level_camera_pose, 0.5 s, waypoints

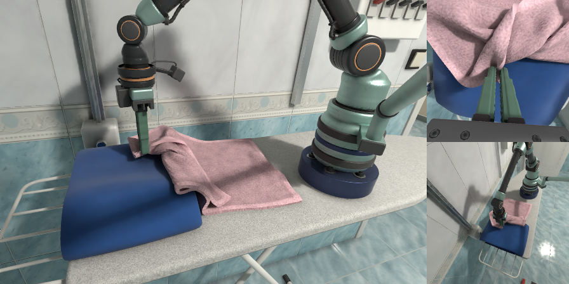R -137 273 476, 0 100 0, 43 0 -90, 6. Camera 1244, 2 47 88, 100 -5 0
R466568369500600500543500410006

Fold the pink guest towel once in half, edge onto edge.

R466569369500600500543500410001
